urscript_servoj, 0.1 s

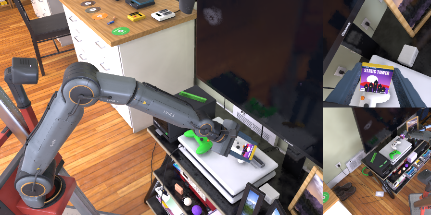R joints -22 29 99 -12 5 -113, 852 292 790, 68 25 -69, -31 -75 -58, 61. Torso joints 380. Camera 745 -545 1695, -21 74 -64, 97 22 -6
servoj([-0.3833, 0.5102, 1.7315, -0.2156, 0.0876, -1.9797])
rq_move(134)
set_torso([0.380])

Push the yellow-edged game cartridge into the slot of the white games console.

servoj([-0.3733, 0.5220, 1.7701, -0.3584, -0.0815, -2.0670])
rq_move(154)
